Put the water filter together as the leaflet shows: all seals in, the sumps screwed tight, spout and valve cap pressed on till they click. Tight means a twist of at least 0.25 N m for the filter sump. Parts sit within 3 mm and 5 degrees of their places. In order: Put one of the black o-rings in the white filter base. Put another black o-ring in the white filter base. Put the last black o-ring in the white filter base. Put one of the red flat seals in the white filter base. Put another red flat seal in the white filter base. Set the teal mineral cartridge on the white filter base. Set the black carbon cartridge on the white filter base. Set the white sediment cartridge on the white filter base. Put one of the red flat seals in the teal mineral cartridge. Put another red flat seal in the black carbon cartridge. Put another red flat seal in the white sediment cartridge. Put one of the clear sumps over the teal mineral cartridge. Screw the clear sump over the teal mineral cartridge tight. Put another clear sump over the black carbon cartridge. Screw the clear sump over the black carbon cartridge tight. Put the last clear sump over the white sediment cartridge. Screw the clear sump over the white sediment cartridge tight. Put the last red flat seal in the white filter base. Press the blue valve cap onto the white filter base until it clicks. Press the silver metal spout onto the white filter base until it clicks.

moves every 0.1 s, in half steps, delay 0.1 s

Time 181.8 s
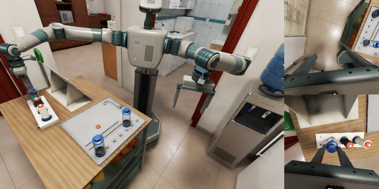C536 R322640428500600500573500432051e350561509 L568611372500600500402500522128e637564419

R501496503500372500500
R501496503500372500500
R504498502500372500500
R504498502500372500500
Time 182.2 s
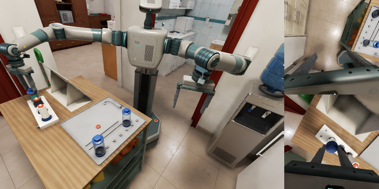C536 R322640428500600500600500501051e350561509 L568611372500600500402500522128e637564419

R504498502500372500500e502498495
R502496501500372500500
R502496501500372500500
R503498503500374500500
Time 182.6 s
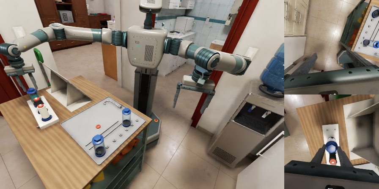C536 R322640428500600500578500563051e350561509 L568611372500600500402500522128e637564419

R503498503500376500500
R503498503500386500500
R501498503500402500500
R502498501500426500500
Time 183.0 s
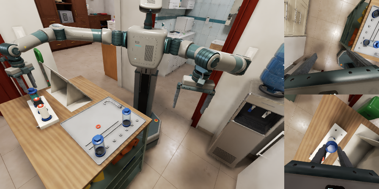C536 R322640429500600500511500599051e350563509 L568611372500600500402500522128e637564419

R502496501500448500500e502496490
R502496501500470500500
R502496501500486500500
hold
